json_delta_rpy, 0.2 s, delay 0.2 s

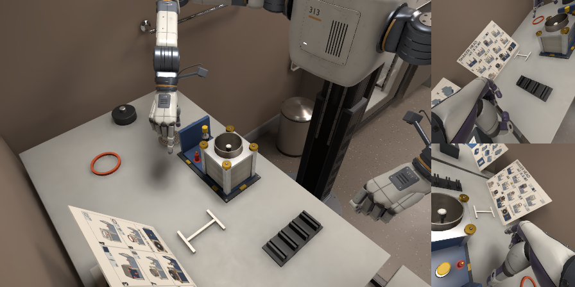R 570 -176 1045, 1 3 -100, 75 66 2, 71, tips 15 -12 123, 15 104 124, 7 44 74, -10 40 66, -21 39 59. L 433 354 1098, 0 0 -100, -88 48 0, 20, tips 17 -23 106, 17 -72 108, 6 -44 74, -10 -40 66, -22 -39 59. Base. Camera 907 404 1678, -46 -53 -71, -73 68 -3

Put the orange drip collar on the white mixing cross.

{"right": {"position": {"x": 32.6, "y": -39.9, "z": -17.7}, "rotation": {"roll": 0.6, "pitch": 0.5, "yaw": -8.4}}}
